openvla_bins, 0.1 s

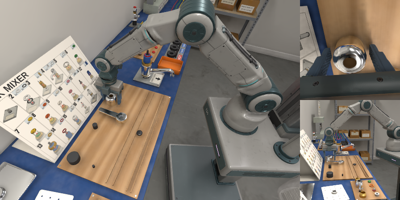R -185 -3 810, -8 66 75, 95 28 -14, 69. Camera 641, 9 -66 -75

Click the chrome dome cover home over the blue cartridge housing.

128 128 128 128 127 129 160
